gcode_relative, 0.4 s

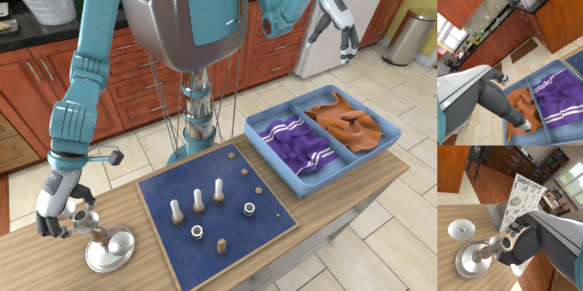R 331 -617 206, 0 0 -100, 26 -97 0, 49, tips 15 15 124, 24 79 125, 7 79 125. L 448 126 372, 0 0 -100, -100 0 0, 96, tips 15 12 123, 21 -106 124, 4 -106 125. Base. Camera 702 -559 713, -46 46 -75, 69 72 2

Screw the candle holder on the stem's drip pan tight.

T1 G91 G1 X1.4 Y6.0 Z0.2 A0.0 B0.0 C0.0 S43.2
T1 M100 (thumb) 0.2 0.1 -0.2
T1 M100 (index) -0.2 0.1 -0.2
T1 M100 (middle) 0.0 -0.3 0.0
